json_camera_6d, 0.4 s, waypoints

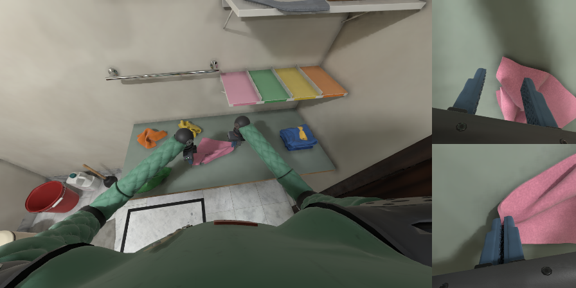R 118 8 973, -14 59 80, -98 4 -20, 3. L -148 84 851, 0 55 83, -10 -83 55, 46. Base. Head -9 54. Camera 1603, 0 -58 -82
{"right": {"position": [0.118, 0.008, 0.973], "rotation": [0.148, 0.808, -0.570, -0.979, 0.038, -0.200], "gripper": 0.003}, "left": {"position": [-0.148, 0.084, 0.851], "rotation": [-0.995, 0.087, -0.059, -0.104, -0.827, 0.552], "gripper": 0.046}, "base": [0.000, 0.000, 0.000], "head": [-0.151, 0.949]}

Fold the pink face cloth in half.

{"right": {"position": [0.118, 0.008, 0.973], "rotation": [0.146, 0.809, -0.570, -0.979, 0.036, -0.200], "gripper": 0.001}, "left": {"position": [-0.133, 0.023, 0.901], "rotation": [-0.981, 0.158, -0.115, -0.195, -0.804, 0.561], "gripper": 0.046}, "base": [0.000, 0.000, 0.000], "head": [-0.152, 0.947]}
